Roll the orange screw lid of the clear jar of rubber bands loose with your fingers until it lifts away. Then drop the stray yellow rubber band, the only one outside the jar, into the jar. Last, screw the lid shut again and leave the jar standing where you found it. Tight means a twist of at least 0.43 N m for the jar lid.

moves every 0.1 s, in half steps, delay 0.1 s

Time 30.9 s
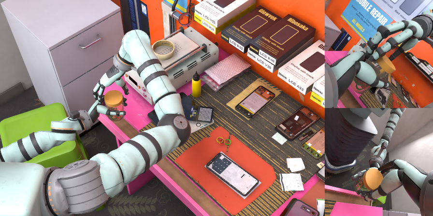C551 R445772486500600500403500474073t512496604i518582605m503581605e492747432 L451781485600498494494497400030t509491606i518444604m502451604e342788429

R500496497500602500500
R497496498502602501500e533518447 Lt504472497
R496496499502602501500
R497496500502602501500e524496465
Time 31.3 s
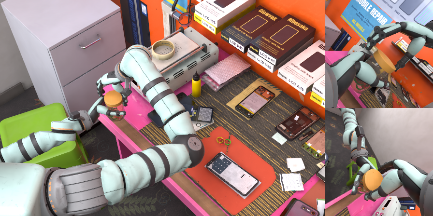C551 R445772486501600499413501549072t513497604i518582605m503581605e500753420 L451781485600498494494497400030t510490606i518444604m503451604e342788429

R497496500502602501500
R497496498502602501500e507482500 Lt504472497i498518495m501511496
R497496498500602500500
R498496499500602500500
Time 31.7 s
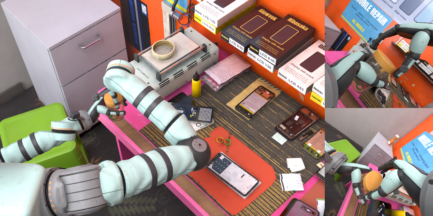C551 R445772486500600499472501596072t513497604i518582605m503581605e504750416 L451781485600498494494497400031t511490606i517444604m503451604e342788429

R497494498500602500500
R497494498500602500500
R498494499501596498500
R498494499502560497500e466468544
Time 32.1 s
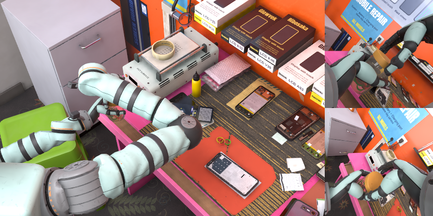C551 R445772486499600500547501588072t513497604i518582605m503581605e499742427 L451781485600498494494497400031t512491606i517444604m503451605e342788429

hold
R498496496498502499500
L500496497
hold
